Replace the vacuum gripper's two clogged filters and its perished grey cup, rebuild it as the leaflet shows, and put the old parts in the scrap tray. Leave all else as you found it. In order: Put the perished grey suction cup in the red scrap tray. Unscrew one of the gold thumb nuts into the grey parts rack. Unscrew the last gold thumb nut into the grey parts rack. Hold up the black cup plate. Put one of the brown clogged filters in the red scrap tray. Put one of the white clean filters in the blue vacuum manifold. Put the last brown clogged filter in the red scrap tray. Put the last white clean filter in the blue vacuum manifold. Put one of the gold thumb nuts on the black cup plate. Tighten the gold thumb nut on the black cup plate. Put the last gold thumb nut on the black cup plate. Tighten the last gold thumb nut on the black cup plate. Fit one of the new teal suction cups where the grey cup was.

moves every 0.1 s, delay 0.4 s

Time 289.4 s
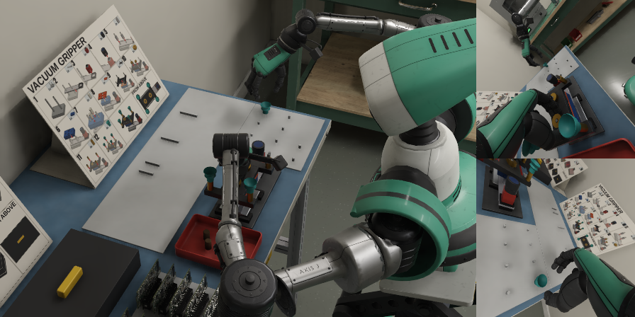C542 R525776629496599510409500459044t515518624i523577625m506576625r490540566l479539559e631733630 L504766530484599502486500401026t517473624i525433625m507431625r490460563l478461557e510729422

L499500499500526500500i499506498r500500497
L499500498500542500500t501490497m500505498r500500497l501500497
L499499498501549500500t500489497i499508498r500500497l501499497
L498499499501551500500t500487496i499509497m500506498r500500497e490509523
L498499500501554500500i499510497r500500497l500500498
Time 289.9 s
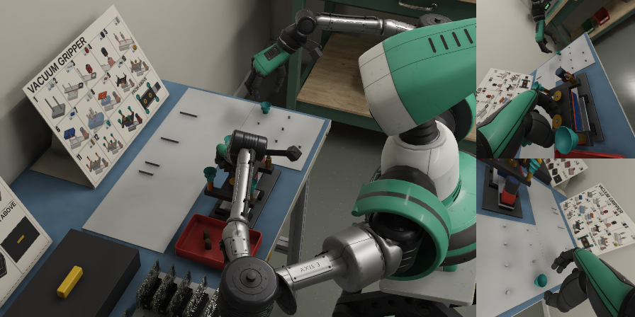C542 R525776629496599510409500459044t515518624i523577625m506576625r490540566l479539559e631733630 L504766530483599500504500400022t515471624i524435625m506435625r490460566l479461559e510728422

L498499500500557500500m500507498l500500498
L498498500500543500500t500494499i499505499m500503499l500500499e490502536
L499498500500519499500t500501500i499500500m500499500r500500501l500500501
L501499500499489500500i500499500
L502499500499462501500t499502500i500499500m500498500
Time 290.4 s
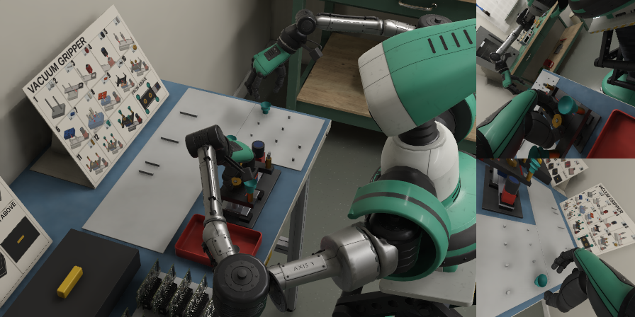C542 R525776629496599510409501459044t515518624i523577625m506576625r490540566l479539559e631733630 L504766530488598513425500434020t516470623i524435625m506435625r490460561l479460555e506734430

L502500499499448501500t500502500i500498500m500497500r500500501e513491459
L503500499500445500500i500498500
L502500501500446500500i500498500
L502500502500448500500
L501500502500453500500t498499500i500503500m500502500r500499505l500501504
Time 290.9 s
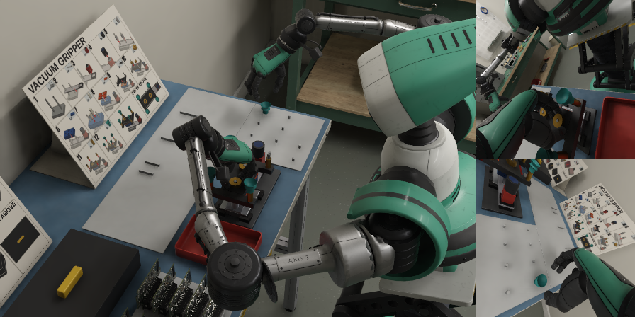C542 R524776629496599510409500459044t515518624i523577625m506576625r490540566l479539559e631733630 L503766530490598514417500444024t516472624i524433625m506434625r490460561l478460555e505734433

L501499501501471500500t498497500i500505500m500504500
Lm500504500
L500500499500500501500t500497500m500503500
L500500499500505501500t501497499i499502499m500502499r500500499e501497499
L500500499500521500500t501492498i499504499m500504498r500500497l501499498
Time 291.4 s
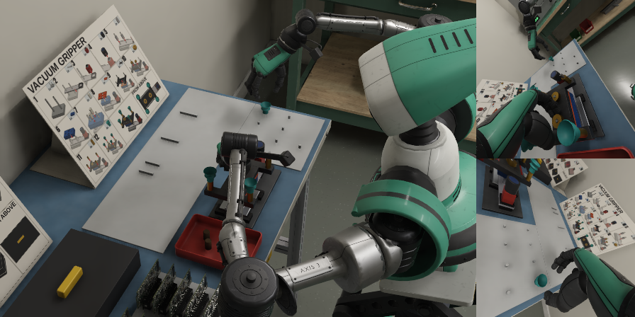C542 R525776629496599510409500459044t515518624i523577625m506576625r490540566l479539559e631733630 L504766530484599500499500400027t516474624i524432625m506432625r490460563l478461556e510728422

L499500498500539500500t501490498i499505499m500505498
L498500498501548500500i499506498r500500497l501499497
L498500499501551500500t500489497i499507498m500506498r500500497
L498500499500554500500t499487496i499508497m500507497l500500498
L497499500500557499500r500500497l500500498e486507542
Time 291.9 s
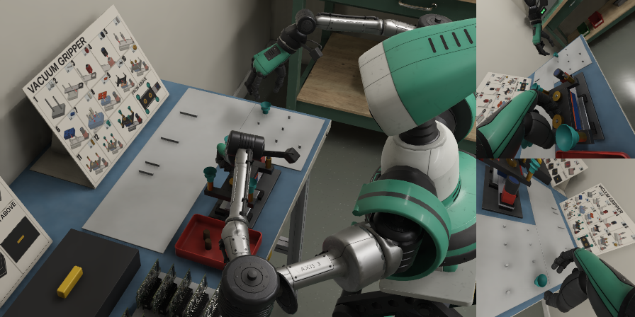C542 R525776629496599510409500459044t515518624i523577625m506576625r490540566l479539559e631733630 L504766530483599501494500400021t516471624i524436625m506435625r490459565l478461559e510727422

L498499501501547499500t499493498i499504499m500504498r500500499l500500499
L499499501501524500500t500499500i499500500m500501500r500500501l500500501
Lt500501500i500499500m500499500
Lt499502500i500499500m500498500
Lt499502500i500498500m500498500
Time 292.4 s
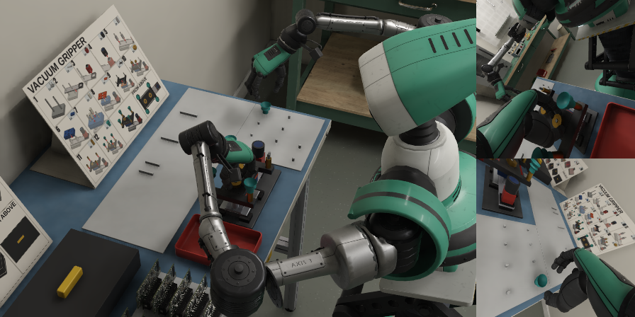C542 R525776629496599511409501459044t515518624i523577625m506576625r490540566l479539559e631733630 L504766530491598515415500448019t516469624i524436625m506435625r490459561l479460555e505734434

Lt499503500i500498500m500497500
Li500498500m500498500
L501499499499489500500i500498500r500500501
L502500499499467500500t499502500r500500502l500500502e507495472
L502500500499450500500
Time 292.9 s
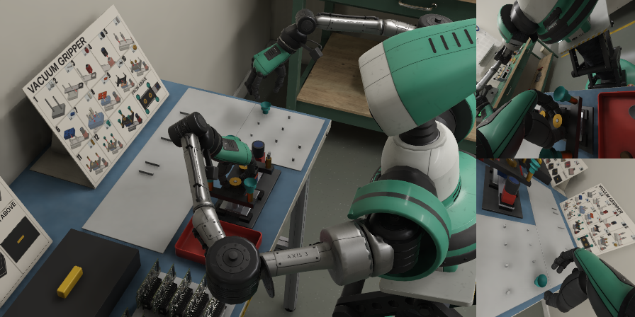C542 R525776629496599510409500459044t515518624i523577625m506576625r490540566l479539559e631733630 L503766530494598517406501467024t517472624i524433625m506432625r490459562l479460556e504734439

L502500500500445500500r500500502
L503500500500446500500r500500502l500500501
L503500501500449500500e509483480
L502500502501452500500i499500500m500501500l501501502
L501499502501467501500t500496500i500504500m500505500
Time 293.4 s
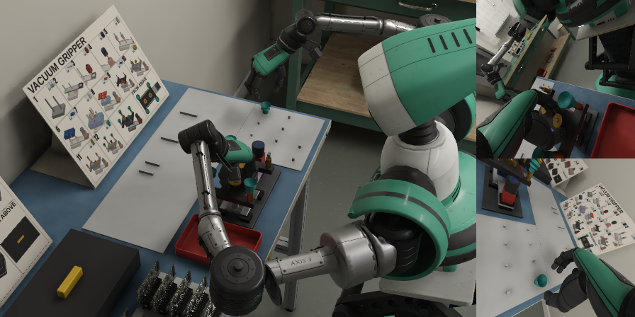C542 R524776629496599510409500459044t515518624i523577625m506576625r490540566l479539559e631733630 L503766530488599512428500431030t516475624i524431625m506430625r490460564l478460557e507732430

L500499500
Li500504500m500505500
L500500499500502500500t500497500i500503500
L500500499500516500500t500497499i499502499m500502499l500500499
L500500499500535500500t501491498i499505499m500505498r499500498l500500498
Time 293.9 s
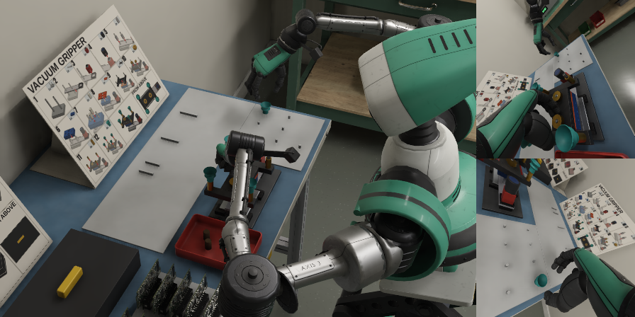C542 R525776629496599510409500459044t515518624i523577625m506576625r490540566l479539559e631733630 L504766530483599499506500400028t515475624i524432625m506432625r491460565l479461560e510726422

L499500498500547500500t501485496i499508498m500508497r500500497l500500497
L498500498501553500500i499508498r500500497e491522520
L498500499501557500500t501485496i499510497m499509497r500500497l501499497
L498500499501559499500r500500497
L498499500501550500500t500491498i499506499m500505498r500500499l500500499
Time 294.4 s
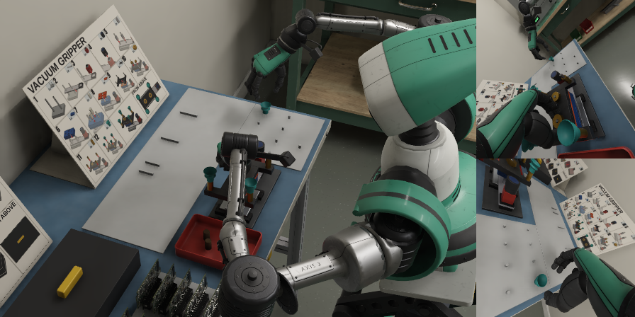C542 R525776629496599510409500459044t515518624i523577625m506576625r490540566l479539559e631733630 L504766530483598503482500402021t515471624i523434625m506435625r490460565l479461559e510728422

L499499500500526500500t500499500i500501500m501500500r500500501l500501501
L500499500499498501500t500501500i500499500m501499500r500500502e500496499
L501500499499469501500t499501500i500498500m500498500e506493474
L502500499499450500500t500502500i500498500m500498500l500500501
L502500500499445500500t500502500i500497500m500497500
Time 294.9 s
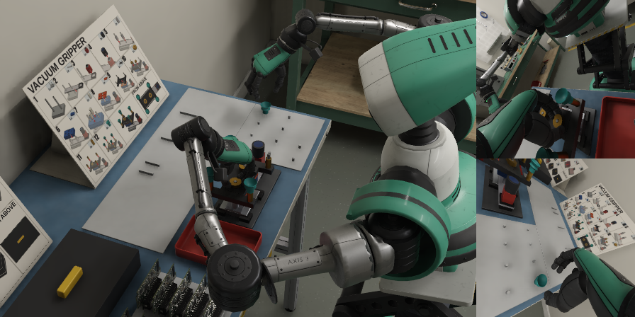C542 R524776629496599510409501459044t515518624i523577625m506576625r490540566l479539559e631733630 L504766530494598517408501461020t516470624i524435625m506436625r490460561l479460555e504736438

L502500501500446500500t500502500i500497500m500497500
L502500501500447501500e509484480
L502500501500450501500t500499500i500501500m500502500r500500503l500500503
L501500502501465501500t500496500i500505500m500506500
hold
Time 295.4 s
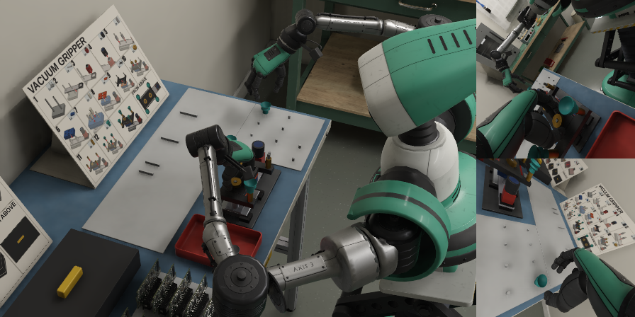C542 R525776629496599510409500459044t515518624i523577625m506576625r490540566l479539559e631733630 L504766530486599509442500419026t516473624i524432626m507432626r490460563l479461557e508733427

Lt500498500i499501500m500501499
L500500499500502500500t501493498i499501499m500503498r500500499l500500499
L500500499500516500500t501489497i499503499m499505498r500500497l501500497
L499500499500535500500i500504499m499506498
L499499499501547500500t500489497i500505499r500500497l501499497
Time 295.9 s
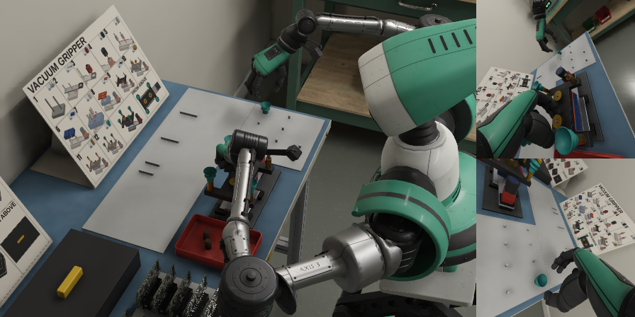C542 R525776629496599510409500459044t515518624i523577625m506576625r490540566l479539559e631733630 L504766530483599499508500400023t515472624i524435625m507434626r490460565l478461560e510728423

L498499499501552500500t499488496i499506498m500506497r500500497e493511516
L498499499501555500500t499487496i499506498m500507497l500500498
L498499500501557500500r499500497l500500498
L498499501501551499500t499491498i499505499m500506498r500500499e488505541
L499498501500529499500t500498500i500501500m500501500r500500501l500500501
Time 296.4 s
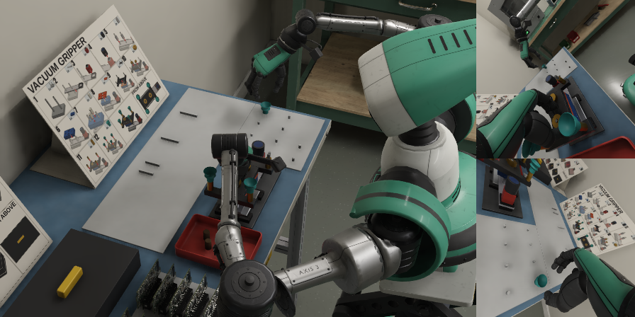C542 R525776629496599510409500459044t515518624i523577625m506576625r490540566l479539559e631733630 L504766530484599506465500406020t517470624i524435625m506435625r491460562l479461557e509731423

L500498501500502500500t500501500i500499500m500499500
L502499501499472501500t499501500i500499500m500498500
L502500500499452500500t499502500i500498500m500498500e511493462
L502500500500446500500t499502500i500498500m500497500
L502500500500446500500i500498500
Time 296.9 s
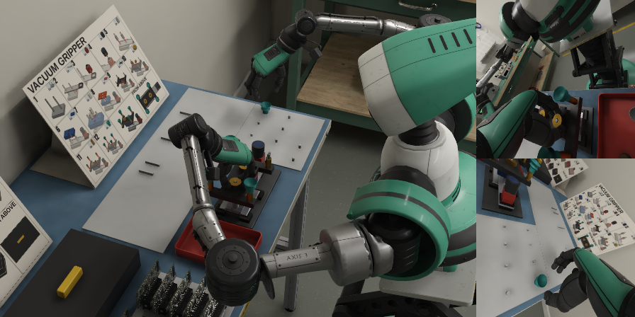C542 R524776629496599510409501459044t515518624i523577625m506576625r490540566l479539559e631733630 L503766530495598517406501466020t518469624i524434625m506434625r491460560l479460554e504735439

L503500501500447500500
L502500502500449500500t499501500i500499500m501501500r500500502l500500502
L501500501500463500500t498497500i500504500m501505500r500500505l500501504
Lm500505500
L500500500i500504500m500505500e500495500
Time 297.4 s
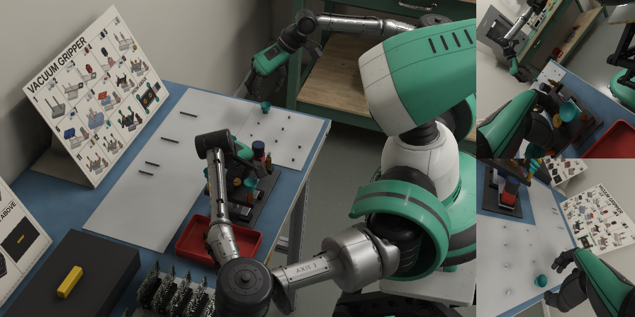C542 R525776629496599510409500459044t515518624i523577625m506576625r490540566l479539559e631733630 L504766530485599507457500410027t517473624i524432625m506431625r490460561l479460555e509731424

L500500500500502501500t501497499i499500500m500502499
L500500499500514501500t501491498i499503499m500504498r500500498l501499498
L500500498500533500500t501488497i499504499m499505498r500500497
L499500498500545500500t501490497l501499497
L498500499501550500500t500489497i500507499m500507498r500500497
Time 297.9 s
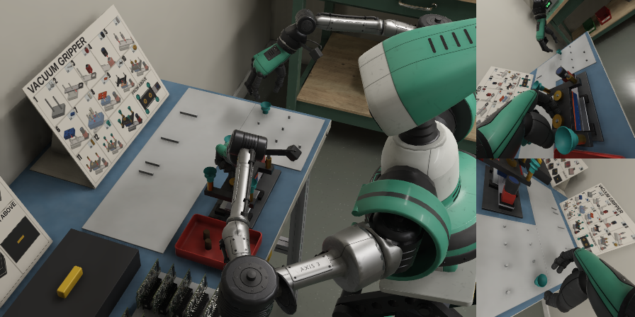C542 R524776629496599510409501459044t515518624i523577625m506576625r490540566l479539559e631733630 L504766530484599499508500400023t515472624i524434625m506434626r490460566l478461559e510727422

L498499499501553500500t500487496i499508498m500508497r500500497l500500498
L498499500501556500500t499486496i499509498l500500498e487508537
L498499500501554500500t500489497i499507498m500506498
L499499500500534500500t500496499i500502499m500502499r500500501l500500501
Lt500501500i500499500m500499500
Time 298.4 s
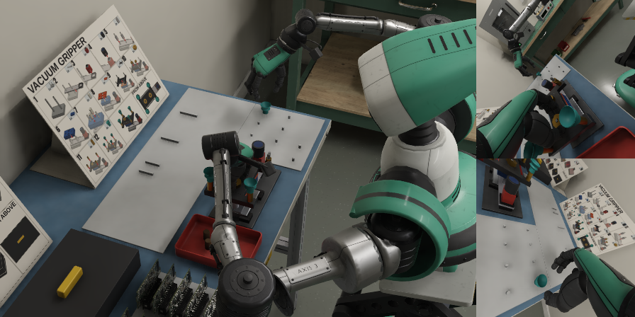C542 R524776629496599510409500459044t515518624i523577625m506576625r490540566l479539559e631733630 L504766530485599509450500413020t516469624i523434625m506435625r491460562l479460556e509731425

Lt500501500i500498500m500498500
Lt499502500i500498500m500498500
Lt500502500i500497500m500497500
Lt500503500m500497500
L500500500500496500500t500502500m500497500r500500501l500500501
